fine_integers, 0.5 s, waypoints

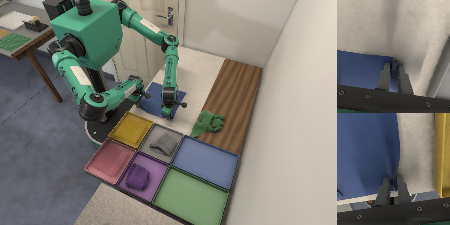R 388 -119 14, 0 0 -100, 1 -100 0, 14. L 607 -118 13, 0 1 -100, 0 -100 -1, 15. Base. Camera 922 -791 1013, -26 56 -79, 90 43 0
38801,-11859,1377,31392,128,-35,1406,60691,-11842,1340,-31347,-64,-4,1467,0,0,0

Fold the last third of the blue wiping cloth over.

38746,-10796,1167,31380,138,-59,224,60734,-10850,1134,-31359,-55,69,315,-14,-4,3
